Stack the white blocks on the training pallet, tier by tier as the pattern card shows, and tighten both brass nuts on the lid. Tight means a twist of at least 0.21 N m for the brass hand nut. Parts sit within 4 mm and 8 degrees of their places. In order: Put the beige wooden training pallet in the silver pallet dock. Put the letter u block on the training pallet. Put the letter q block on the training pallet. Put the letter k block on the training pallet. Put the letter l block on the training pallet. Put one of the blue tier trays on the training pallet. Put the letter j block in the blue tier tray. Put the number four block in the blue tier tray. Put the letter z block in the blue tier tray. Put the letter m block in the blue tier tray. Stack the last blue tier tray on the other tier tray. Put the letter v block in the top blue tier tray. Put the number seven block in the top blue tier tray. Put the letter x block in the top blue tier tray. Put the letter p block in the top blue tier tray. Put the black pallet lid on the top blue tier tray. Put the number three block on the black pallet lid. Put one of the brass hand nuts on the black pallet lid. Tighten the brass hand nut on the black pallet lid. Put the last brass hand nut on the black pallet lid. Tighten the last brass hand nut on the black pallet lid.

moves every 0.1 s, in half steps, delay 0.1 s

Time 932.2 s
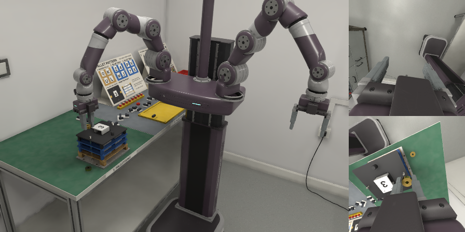C526 R408660540500600500435500424027e440546567 L625629491500600500412500548094e590524528

R503530511
R501524504
R500516502500500500500
R500510502
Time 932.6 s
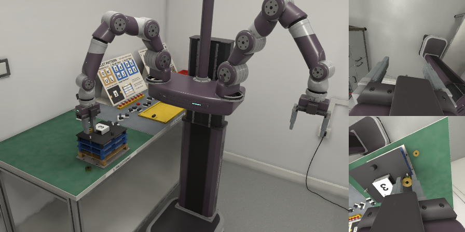C526 R409666542500600500435500424027e438549566 L625629490500600500412500548094e590524528

R501506502
hold
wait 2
R499500504
hold
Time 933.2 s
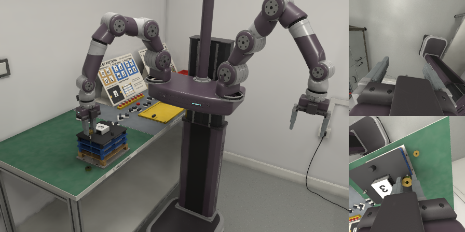C526 R409667542500600500435500424027e437551566 L625629490500600500412500548094e590524528

R500500502
R500502502
R500504502
R498504501
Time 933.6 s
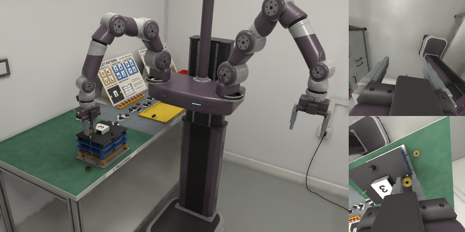C526 R409668543500600500435500424027e437551565 L625629490500600500412500548094e590524528

R498504501
R500504502
R501504502
R501502502
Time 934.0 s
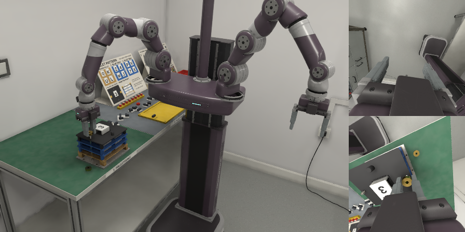C526 R408669542500600500435500424027e436552565 L625629490500600500412500548094e590524528

R500502502
R500502502
hold
R499500504
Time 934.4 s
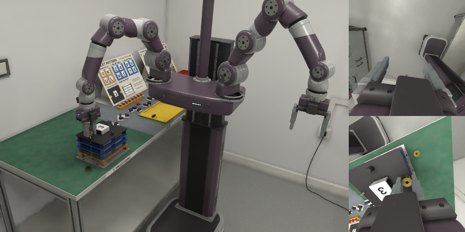C526 R408670543500600500435500424027e436553565 L625629490500600500412500548094e590524528

hold
R501502502
hold
R500500502
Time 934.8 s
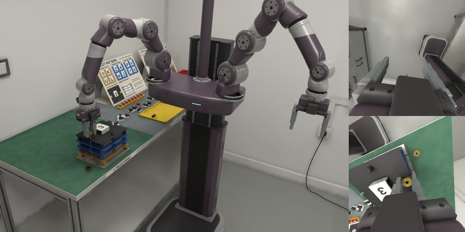C526 R408670543500600500435500424027e436553565 L625629490500600500412500548094e590524528

R500500502
hold
R500502502
hold
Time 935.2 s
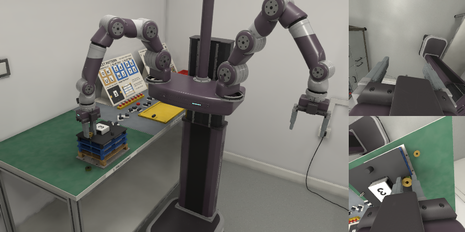C526 R408671543500600500435500424027e435553565 L625629490500600500412500548094e590524528

hold
R501500502
R501502502
hold
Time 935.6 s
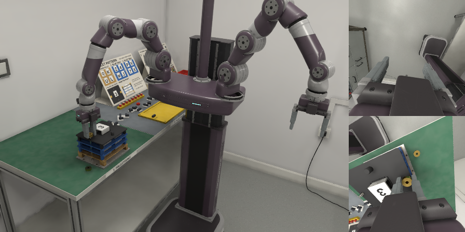C526 R408672543500600500435500424027e435554564 L625629490500600500412500548094e590524528

R500500502
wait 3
R500500502
hold
R500500502
hold
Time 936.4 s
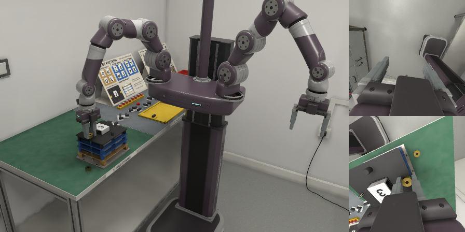C526 R408672543500600500435500424027e435554564 L625629490500600500412500548094e590524528

R500500502
hold
R500502502
hold
hold
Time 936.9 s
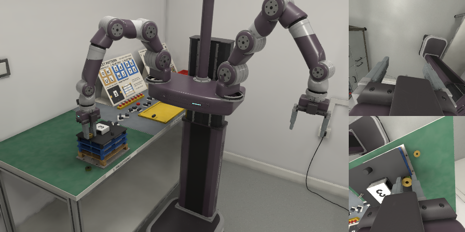C526 R408672543500600500435500424027e435554564 L625629490500600500412500548094e590524528

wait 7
R500500502
R500500502500504500500
R500502502500514500500
R500502502500528500500
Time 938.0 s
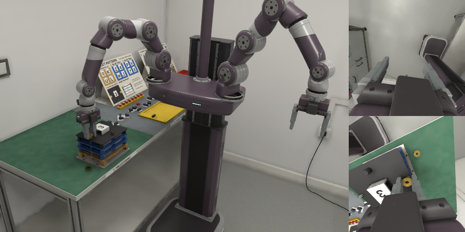C526 R408673543500600500434500425026e435555564 L625629490500600500412500548094e590524528

R500502502500546500500
R500500502500562500500
R500500502500576500500
R500500502500586500500
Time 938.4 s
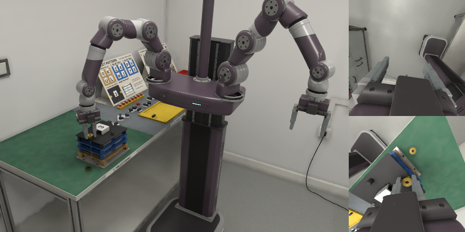C526 R408673543500600500411500455026e435555564 L625629490500600500412500548094e590524528

R500502502500590500500
R500500502500590500500
R500500502500590500500
R500500502500588500500
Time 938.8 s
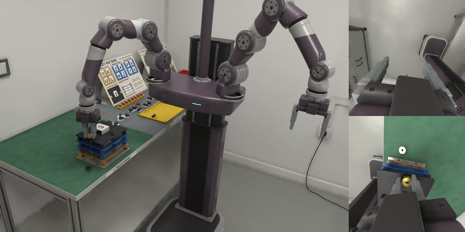C526 R408673543500600501404500528026e435555564 L625629490500600500412500548094e590524528

R500502502500588502500
R500500502500590502500
R500500502498590500500
R500500502498588500500
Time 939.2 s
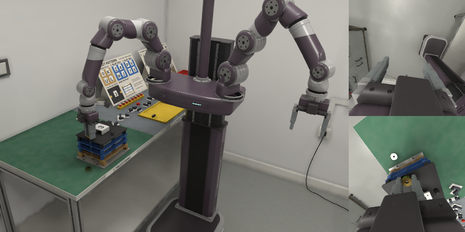C526 R408673543500600500435499576026e435555564 L625629490500600500412500548094e590524528

R500502502500588500500
R500500502500588500500
R500500502500590500500
R500500502500586500500
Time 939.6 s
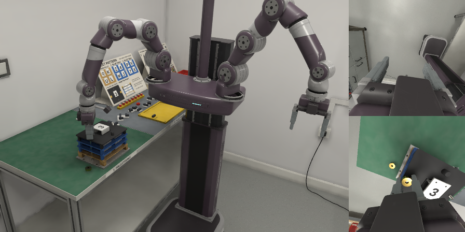C526 R409673543500600500496500600026e435555564 L625629490500600500412500548094e590524528

R500502502500574500500
R500500502500560500500
R500500502500544500500
R500500502500528500500
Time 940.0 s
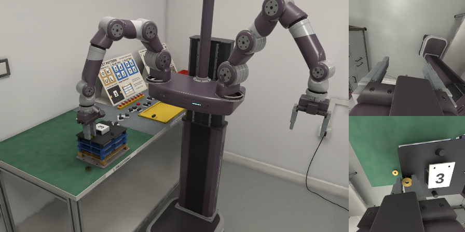C526 R409673543500600500546500589026e435555564 L625629490500600500412500548094e590524528

hold
hold
R500500502500500500504
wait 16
R500500502500506500500
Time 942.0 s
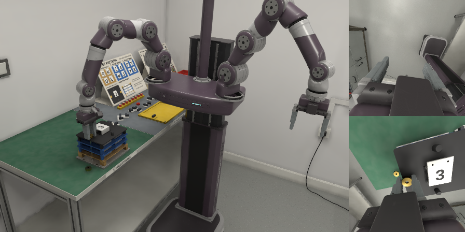C526 R409673543500600500553500585027e435555564 L625629490500600500412500548094e590524528

R500500502500518500500
R500500502500526500500
R500500502500530500500
R500500502500530500500
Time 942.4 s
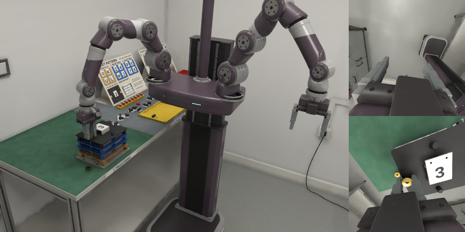C526 R409673543500600500562500578027e435555564 L625629490500600500412500548094e590524528

R499500504500530500500
R499500504500532500500
R500500502500532500500
R500500502500530500500
